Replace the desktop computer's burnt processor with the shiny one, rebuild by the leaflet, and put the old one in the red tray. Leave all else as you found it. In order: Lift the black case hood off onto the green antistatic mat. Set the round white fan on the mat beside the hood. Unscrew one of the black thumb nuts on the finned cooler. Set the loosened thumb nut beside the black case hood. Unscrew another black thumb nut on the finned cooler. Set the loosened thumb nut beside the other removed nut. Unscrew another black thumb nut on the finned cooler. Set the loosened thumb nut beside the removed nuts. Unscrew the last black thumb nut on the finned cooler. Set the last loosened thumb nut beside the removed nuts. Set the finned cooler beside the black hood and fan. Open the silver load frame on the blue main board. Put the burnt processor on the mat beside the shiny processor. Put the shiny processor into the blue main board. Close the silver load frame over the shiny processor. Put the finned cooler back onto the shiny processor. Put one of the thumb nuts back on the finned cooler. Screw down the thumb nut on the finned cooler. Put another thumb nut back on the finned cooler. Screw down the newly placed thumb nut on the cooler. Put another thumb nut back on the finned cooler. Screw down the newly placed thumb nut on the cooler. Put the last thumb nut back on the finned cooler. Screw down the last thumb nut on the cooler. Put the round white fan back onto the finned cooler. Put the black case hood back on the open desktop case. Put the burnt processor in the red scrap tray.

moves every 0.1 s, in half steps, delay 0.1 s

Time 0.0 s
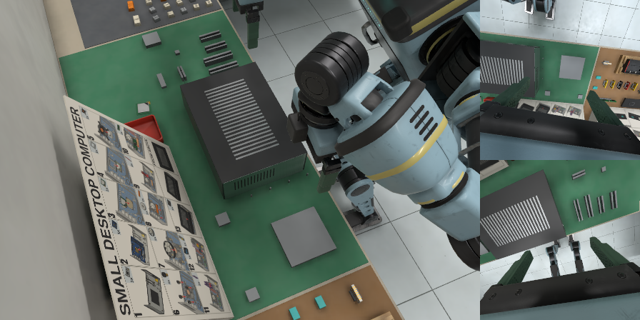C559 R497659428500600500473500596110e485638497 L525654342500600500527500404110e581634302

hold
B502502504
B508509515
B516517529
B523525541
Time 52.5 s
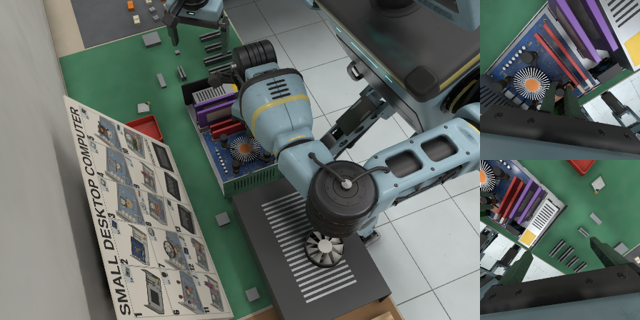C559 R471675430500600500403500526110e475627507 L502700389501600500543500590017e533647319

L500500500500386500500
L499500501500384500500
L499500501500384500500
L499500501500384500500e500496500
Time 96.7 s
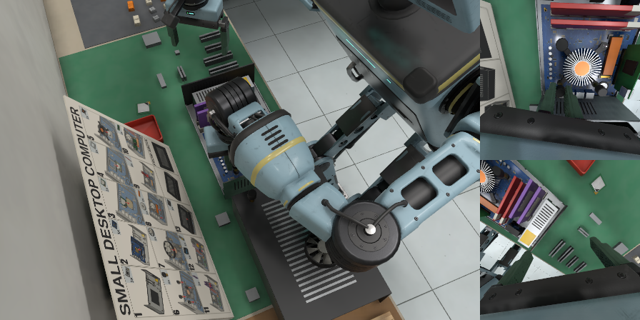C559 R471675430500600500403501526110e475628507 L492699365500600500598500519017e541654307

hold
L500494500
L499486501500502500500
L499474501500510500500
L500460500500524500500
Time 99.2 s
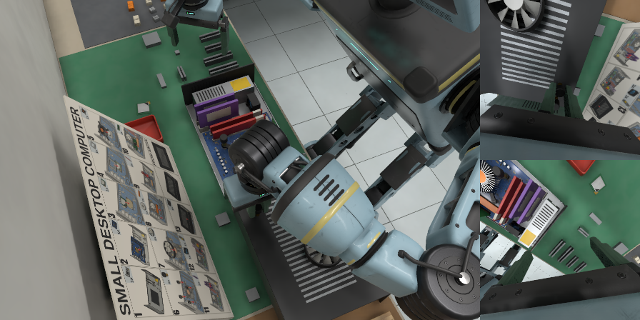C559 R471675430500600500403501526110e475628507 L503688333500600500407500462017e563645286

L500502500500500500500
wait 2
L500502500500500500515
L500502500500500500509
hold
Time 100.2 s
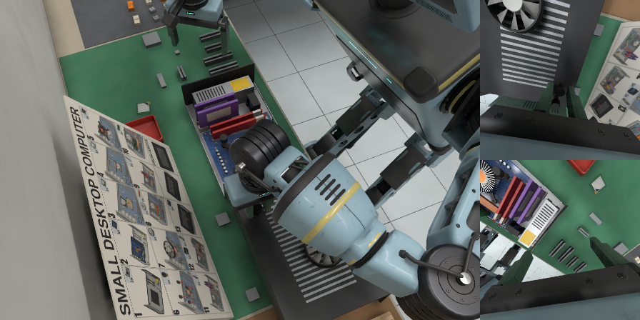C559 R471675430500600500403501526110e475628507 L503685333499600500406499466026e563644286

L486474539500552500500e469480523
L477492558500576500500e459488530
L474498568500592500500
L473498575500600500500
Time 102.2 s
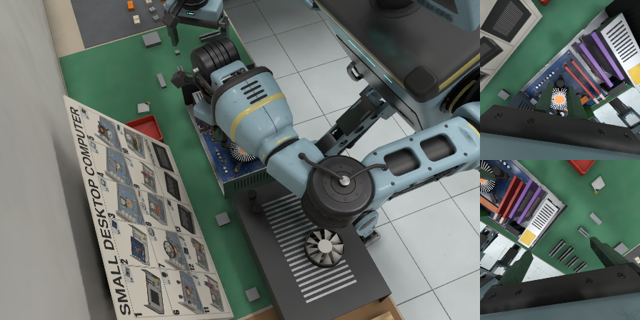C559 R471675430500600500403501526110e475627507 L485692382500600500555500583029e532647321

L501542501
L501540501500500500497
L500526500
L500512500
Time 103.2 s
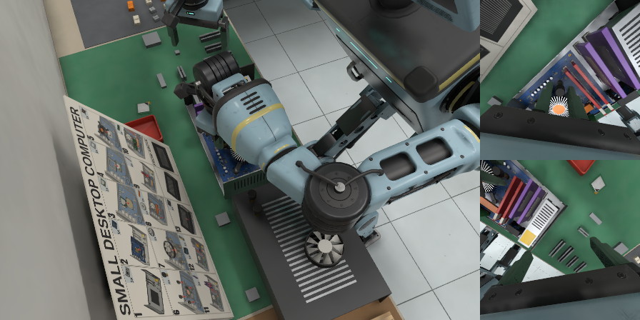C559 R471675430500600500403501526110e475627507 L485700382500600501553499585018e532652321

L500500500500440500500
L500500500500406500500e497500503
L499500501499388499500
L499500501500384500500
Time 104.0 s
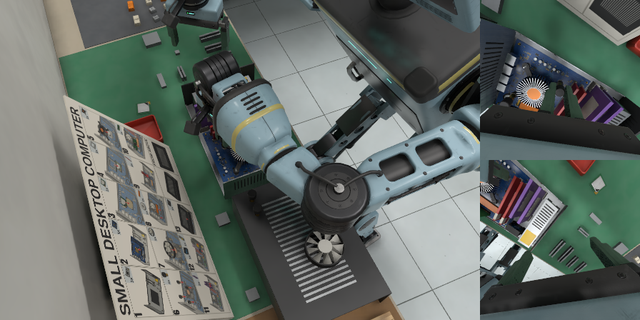C559 R471675430500600500403500526110e475628507 L485700382500600500422500562017e532653322

L499500501500380500500
L499500501500380500500e499506504
L499500501500380500500
L499500501500378500500
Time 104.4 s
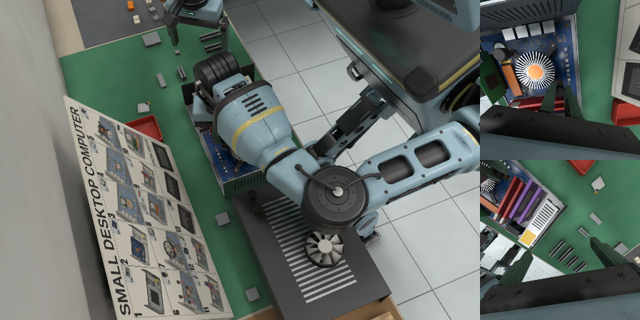C559 R471675430500600500403500526110e475627507 L485700382500600500402500478017e532655322

L499500501500378500500e499510504
L499500501500380500500
L499500501500380500500
L499500501500380500500e500508503
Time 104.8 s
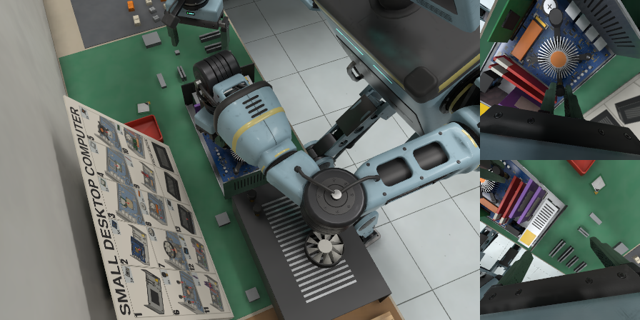C559 R471675430500600500403500526110e475628507 L485700382500600500456500410017e532658323

L499500501500380500500
L499500501500378500500
L499500501500378500500e501510501
L499500501500378500500
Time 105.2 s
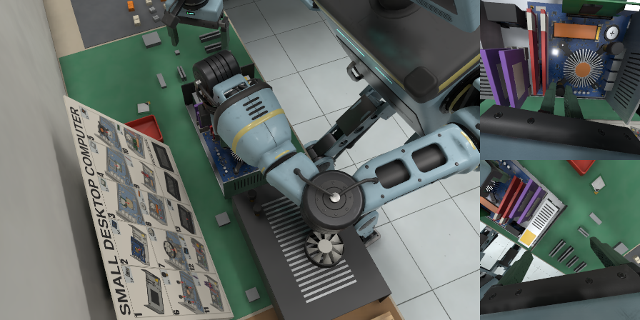C559 R471675430500600500403500526110e475628507 L485700382500600500543500410017e532660323

L499500501500380500500
L499500501500380500500
L499500501500380500500
L500500500500380500500e502514504
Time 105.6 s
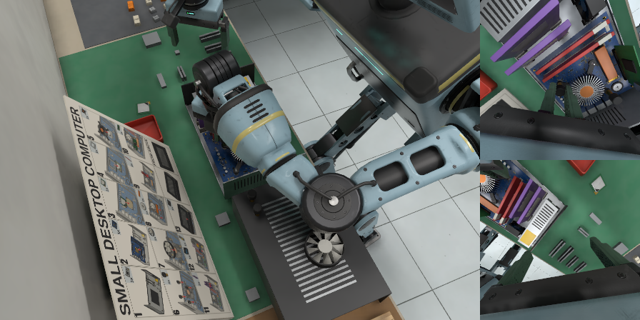C559 R471675430500600500403500526110e475628507 L485700382500600500597500476017e532664325

L500500500500416500500
L500500500500464500500
hold
hold
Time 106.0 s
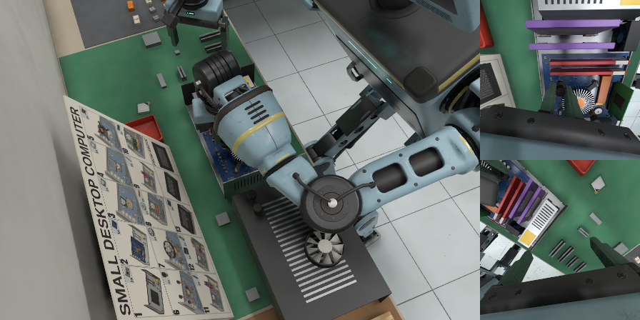C559 R471675430500600500403501526110e475628507 L485700382500600500599500514017e533665325

L500502500500508500515e500486494
L500502500500524500506e498466487
L500500500500564500500e495436485
L500498500500600500500e496436486
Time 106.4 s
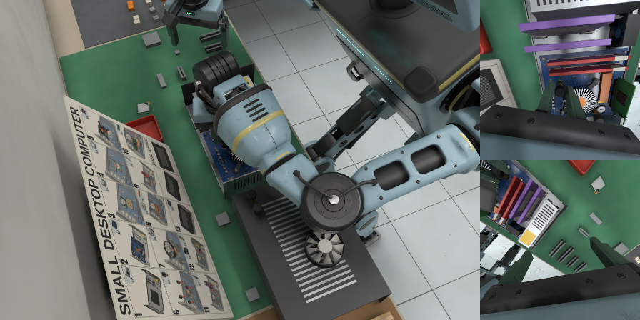C559 R471675430500600500403501526110e475628507 L485701382500600500600500501023e532661324

L499498499500614500500
L500502500501616499500
L499500501500618500500e499494501
L499500501500618500500
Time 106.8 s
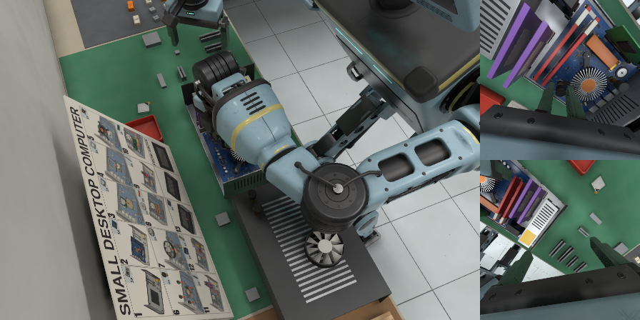C559 R471675430500600500403501526110e475628507 L485700382500600500559500419023e532653322

L500498500500618500500e501488496
L500500500500616500500
L499500499500616500500
L500500500500614500500
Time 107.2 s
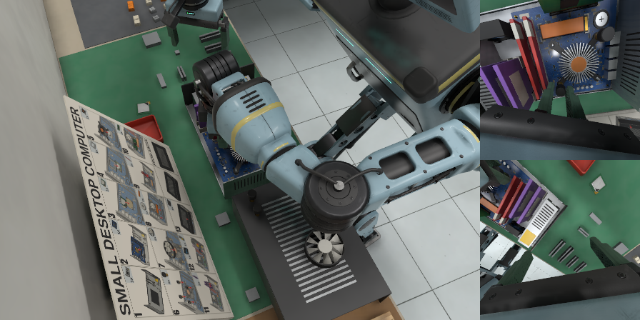C559 R471675430500600500403501526110e475628507 L484700382500600500476500403023e532651322

L500500500500614500500e500492500
L500500500500614500500
L499500499500616500500
L500502500500618500500
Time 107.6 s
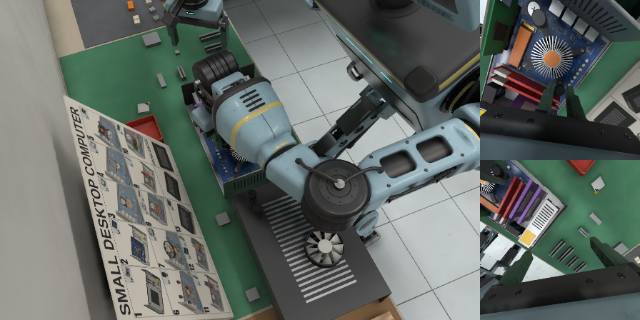C559 R471675430500600500403501526110e475627507 L484700382500600500411500454023e532651322

L500500500500618500500e499494501
L500500500500616500500
L500498500500616500500
L500500500500616500500e500494500
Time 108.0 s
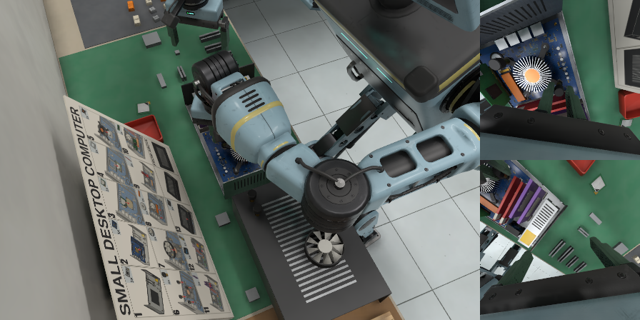C559 R471675430500600500403501526110e475627507 L484700382500600500407500538023e532650322

L500500500500616500500
L501500501500618500500
L501502501500618500500e501496496
L500500500501618501500
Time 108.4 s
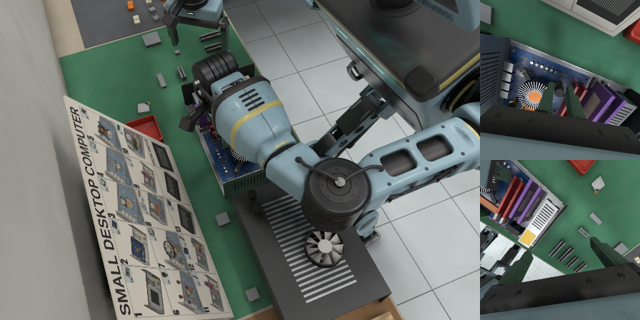C559 R471675430500600500403501526110e475628507 L484701383500600500469500595023e532649322

L500500497500616500500
L500498500500616500500e503494497
L500502500500600500500
L500500500500558500500
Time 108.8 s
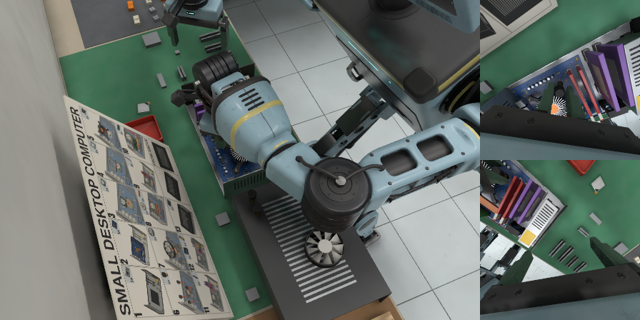C559 R471675430500600500403500526110e475628507 L484700382500600500548500588023e532648322

hold
hold
L500500500500490500491
L500500500500474500500
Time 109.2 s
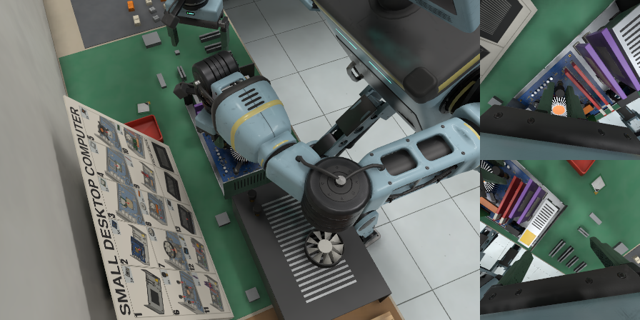C559 R471675430500600500403501526110e475628507 L485701382500600500553500585020e532648322

L500500500500440500500
L500500500500406500500e501498499
L500498500500390500500
L501500501500386500500
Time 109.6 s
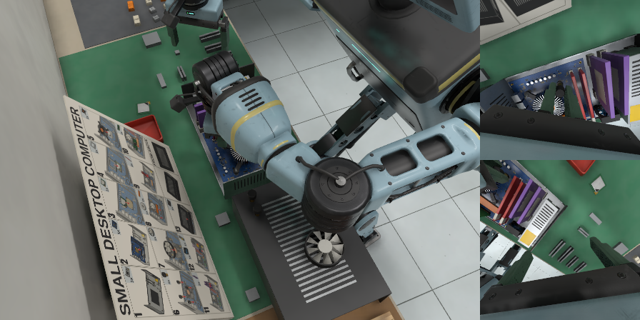C559 R471675430500600500403501526110e475627507 L484701382500600500496500600017e532649322

L501498501500384500500
L501498501500384500500e500498500
L501498501500386500500
L500498503500384500500
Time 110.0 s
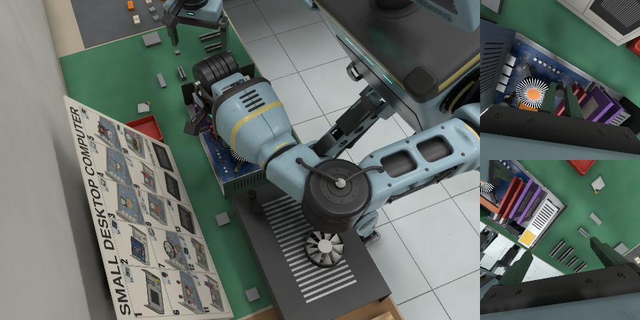C559 R471675430500600500403501526110e475627507 L485700382500600500429500570017e532649321

L500498503500386500500
L500498503500386500500e499498501
L500498503500384500500
L499498504500382500500
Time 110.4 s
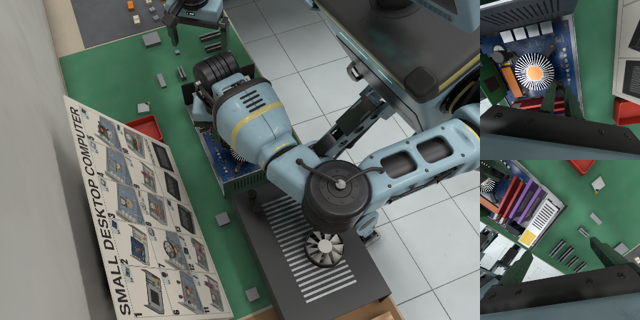C559 R471675430500600500403501526110e475628507 L485700382500600500402500482017e532650321

L499498504500380500500e497504506
L497498503500378500500
L497498503500380500500e500498500
L497498503501384501500
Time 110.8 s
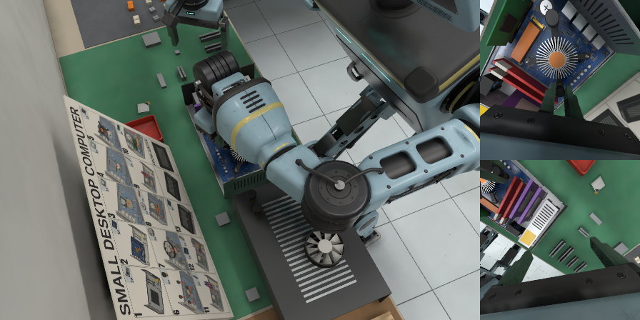C559 R471675430500600500403500526110e475628507 L485700382500600500452500412017e532651322

L497498503501386501500
L497498503500386500500
L497498503500384500500e499504504
L497498503499382501500
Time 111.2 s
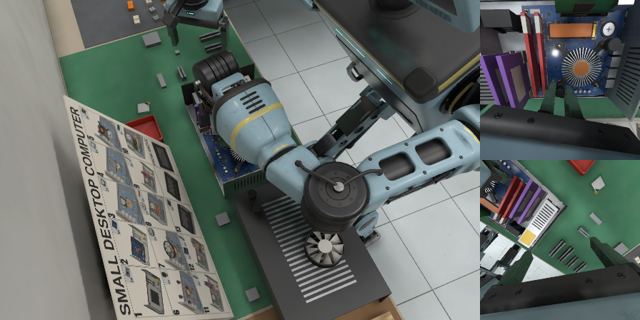C559 R471675430500600500403500526110e475628507 L485700382501600500534500406017e532652322

L496498502499380501500
L497498500501384501500e499504501
L499498501501384501500
L499498501499382501500
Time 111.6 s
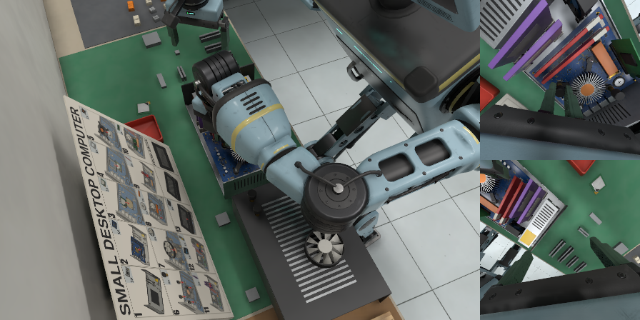C559 R471675430500600500403501526110e475627507 L485700383501600500594500466017e532653322

L499498499499394501500e500502500
L500498500500438500500
hold
L500498500
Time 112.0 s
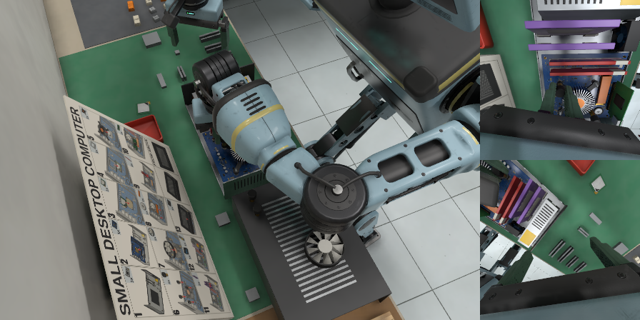C559 R471675430500600500403501526110e475627507 L485700383500600500599500515017e532654322

hold
L500498500500502500515
L500498500500512500506
L500498500500532500500
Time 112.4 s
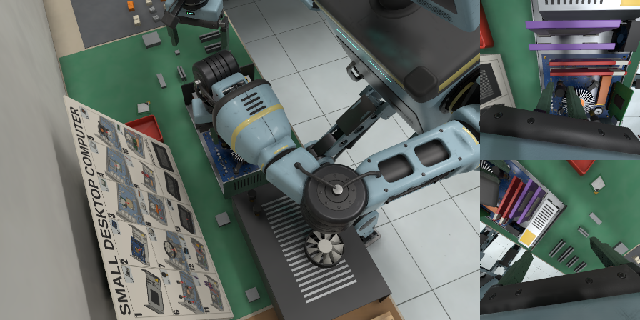C559 R471675430500600500403501526110e475627507 L485700383500600500599500511028e532654322

L500500500500570500500
L500500500500604500500
L500500500500618500500e501488496
L501500499500620500500
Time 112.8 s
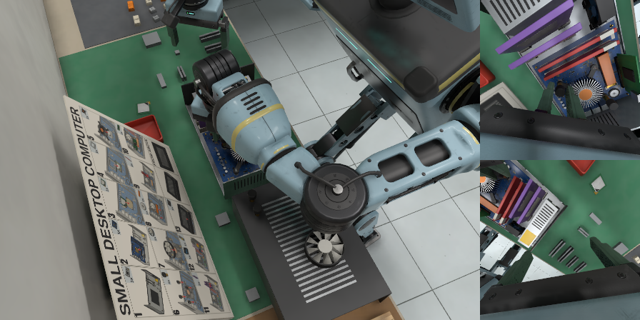C559 R471675430500600500403501526110e475628507 L485700383500600500585500447023e532653322

L501500499500620500500
L500502500500620500500
L499500501500618500500e499492501
L499500501500616500500
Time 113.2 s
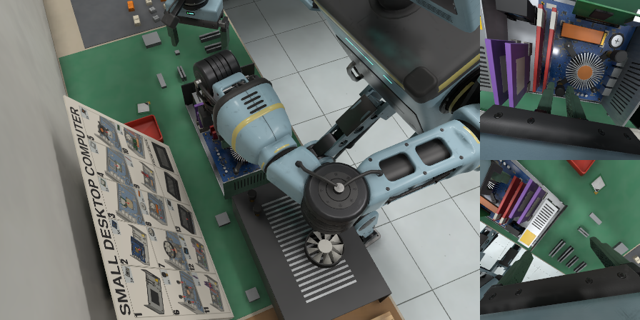C559 R471675430500600500403501526110e475628507 L485700382500600500512500401023e532652322

L500500500500614500500
L499500499499616499500
L499500499499618499500e499490501
L500500500500618500500
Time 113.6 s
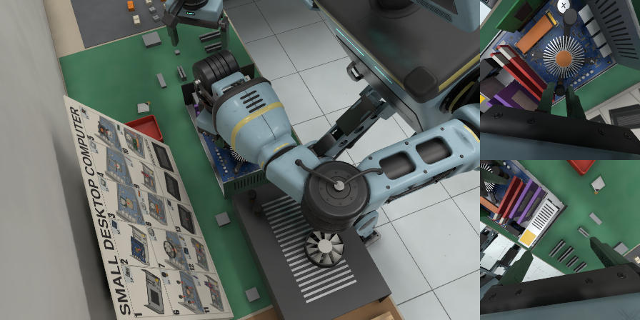C559 R471675430500600500403501526110e475628507 L484700382500600500433500426023e532651322

L501498501500618500500
L501498501500616500500e500494500
L500500500500614500500
L499500499500614500500
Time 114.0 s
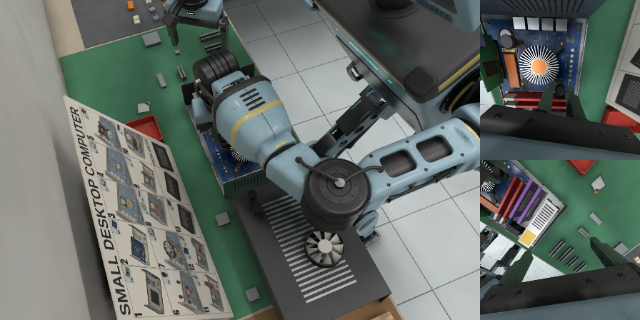C559 R471675430500600500403500526110e475627507 L485700382500600500400500502023e532650322

L499502499500616500500e500496500
L500502500500616500500
L500500500500614500500
L499500501500614500500
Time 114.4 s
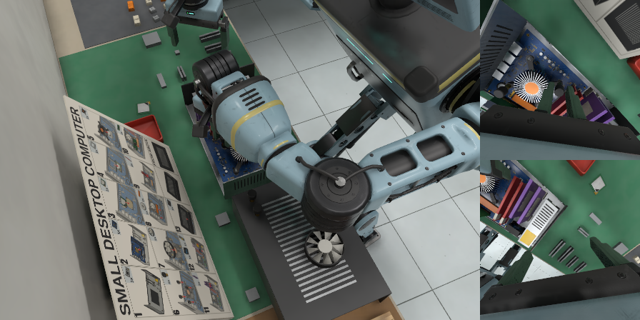C559 R471675430500600500403501526110e475627507 L485700382500600500436500577023e532649322

L499500501500614500500e500494500
L500500500500614500500
L501500499500614500500
L500500500500616500500e500496500
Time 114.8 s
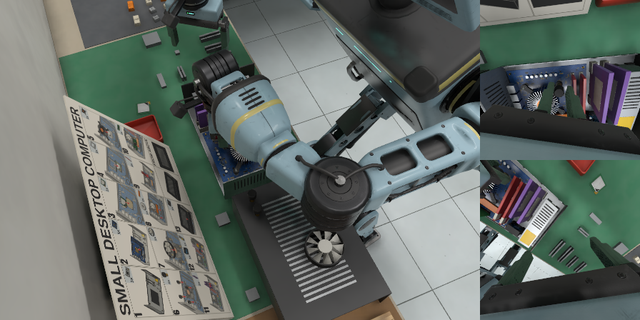C559 R471675430500600500403501526110e475627507 L484700383500600500516500599023e532649322

L500500500500594500500
L500498500500548500500
hold
hold
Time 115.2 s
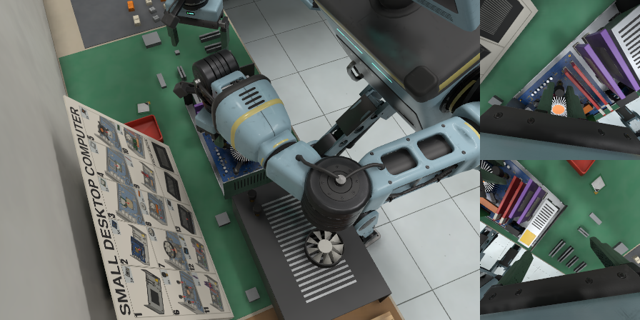C559 R471675430500600500403501526110e475627507 L484700383500600500555500583023e532648322

L500500500500490500491
L500500500500476500500
L500500500500440500500
L500500500500406500500e500498500
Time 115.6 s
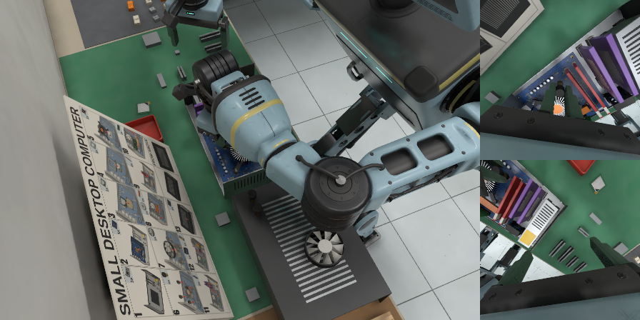C559 R471675430500600500403501526110e475627507 L484700382500600500536500593017e532649322

L501500501500388500500
L501500501500384500496
L501500501500386500500e500502500
L501500501500386500500
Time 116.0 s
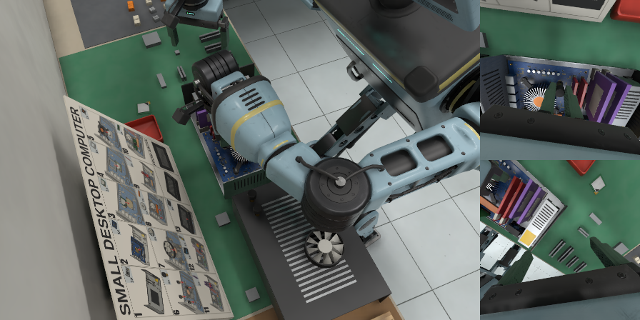C559 R471675430500600500403501526110e475627507 L484700382500600500454500589017e532649322

L500500503500386500500
L500500503500384500500e500500500
L500500503500386500500
L499500504500386500500
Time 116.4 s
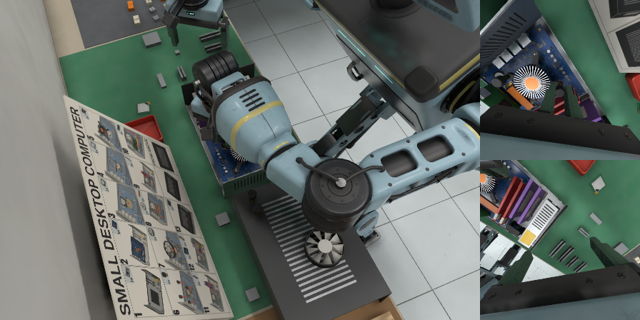C559 R471675430500600500403501526110e475627507 L485700382500600500403500524017e532649322

L499500504500384500500
L499500504500382500500e500498500
L497500503500382500500
L497500503500384500500
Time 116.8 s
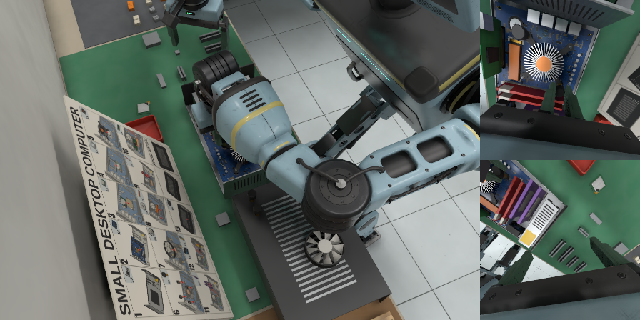C559 R471675430500600500403500526110e475628507 L485700382501600500419500442017e532650322

L497500503500384503500
L497500503500384503500e500502500
L497500503501384501500
L496500502500382500500
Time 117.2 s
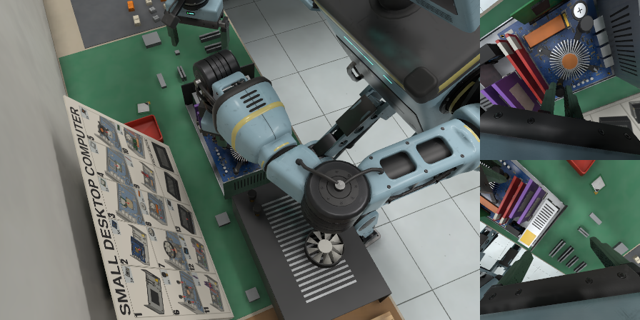C559 R471675430500600500403500526110e475628507 L485700382500600500491500400017e532651322

L496500502500382500500e499506504
L496500502500382503500
L496500502500384503500e500502500
L497500500500382500500
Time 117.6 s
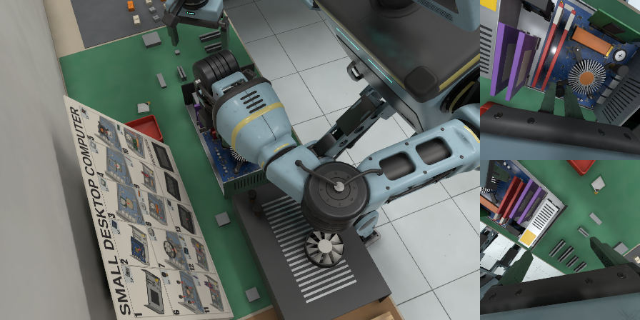C559 R471675430500600500403501526110e475627507 L485700383500600500570500429017e532652322

L497500500500380500500
L497500500500382500500e500504500
L497500500500396500500
L497500500499438501500
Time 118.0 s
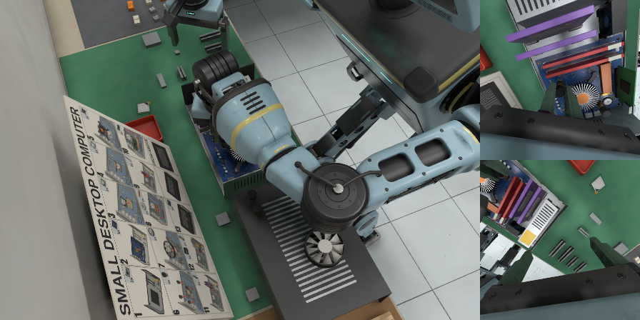C559 R471675430500600500403500526110e475628507 L485700383501600500600499504017e532653322

L500500500499476501500
hold
L500500500500500500500
L500500500500502500515
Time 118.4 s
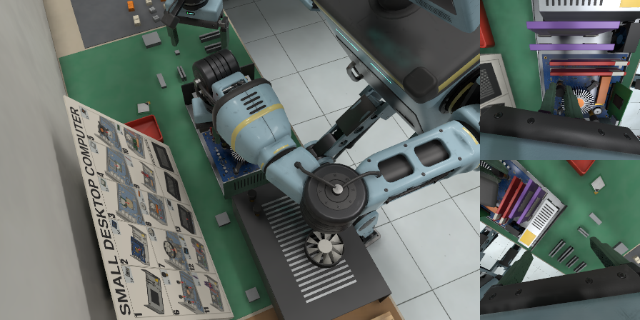C559 R471675430500600500403501526110e475628507 L485700383500600500599500515017e532654322

L500500500500510500506
L500500500500528500500
L500500500500568500500
L500500500500602500500e500492500
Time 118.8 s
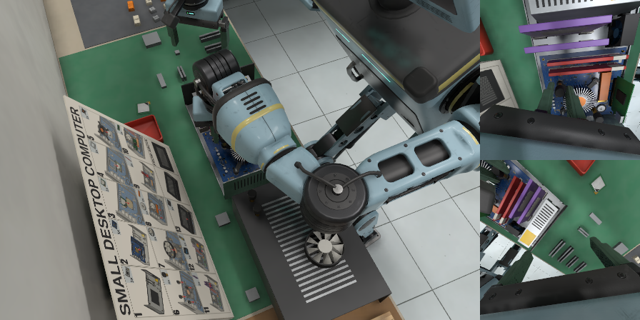C559 R471675430500600500403501526110e475628507 L485700383500600500599500490023e532653322

L499500499500614500500
L499498499500616500500
L501500499500616500500e500492497
L500500500500620500500
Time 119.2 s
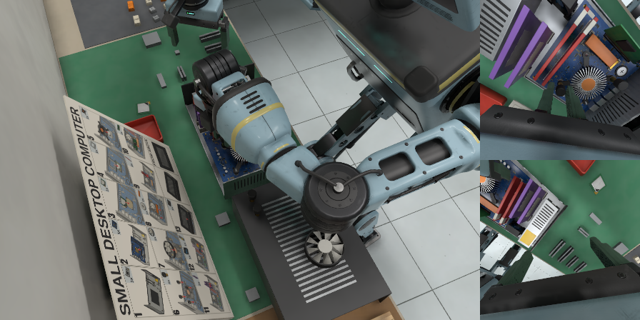C559 R471675430500600500403501526110e475627507 L485700382500600500557500418023e532652322

L500500500500620500500
L500500500500620500500
L500500500500618500500e499492501
L500500500500616500500
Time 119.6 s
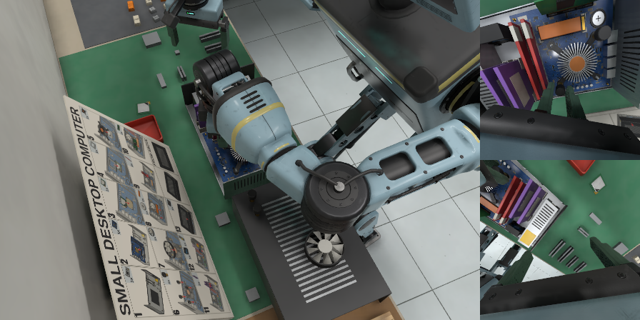C559 R471675430500600500403500526110e475627507 L485700382500600500473500404023e532651322

L500498500500618500500
L500500500499620499500e499494501
L500500500500618500500
L500500500500616500500
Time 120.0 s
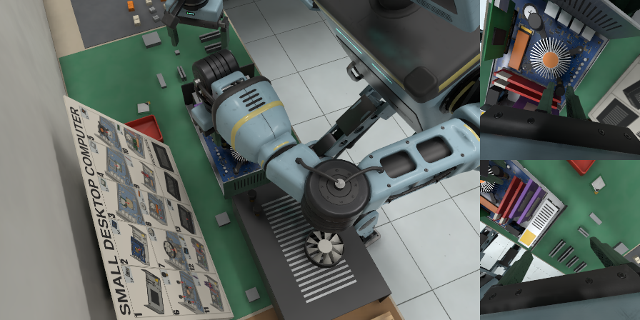C559 R471675430500600500403501526110e475628507 L485700382500600500409500459023e532650322

L500500500500616500500e500494500
L500500500500614500500
L500500500500616500500
L500500500500618500500e500496500
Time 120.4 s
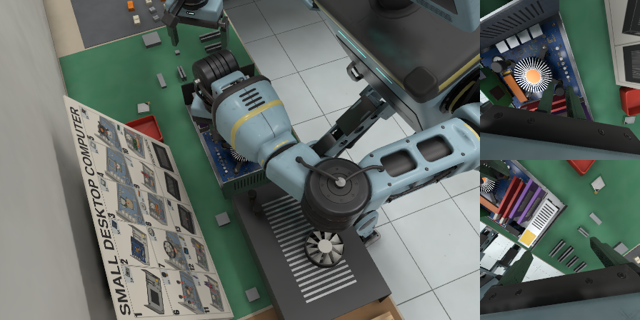C559 R471675430500600500403501526110e475628507 L485700382500600500409500542023e532649322

L499500501500620500500
L499500501501616501500
L501500501501614501500e501496496
L500500500500614500500
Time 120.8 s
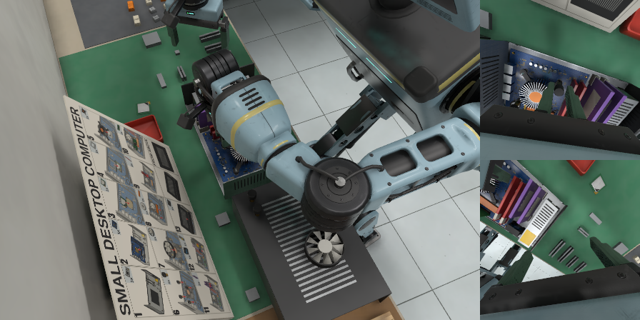C559 R471675430500600500403501526110e475627507 L484700383500600501463499593023e532649322

L500500500500616500500
L500500500500614500500e501496499
L501502499500594500500
L501500499500548500500
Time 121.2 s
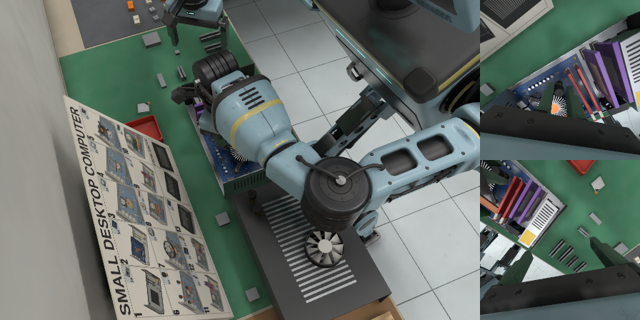C559 R471675430500600500403500526110e475628507 L485700383500600500550500586023e532648322

hold
hold
L497500500500490500491
L497500500500476500500
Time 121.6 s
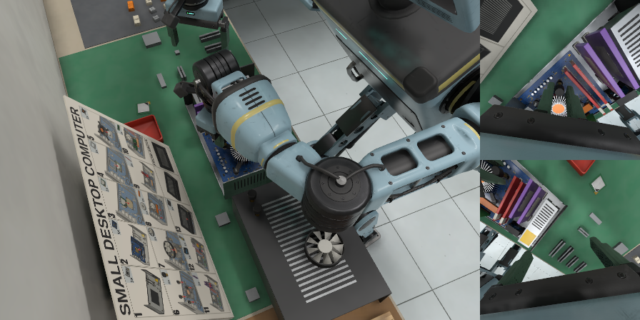C559 R471675430500600500403501526110e475628507 L485700382500600500553500585017e532648322

L499500501500440500500
L500500500500404500500e500498500
L500500500500388500496
L499500501500386500500
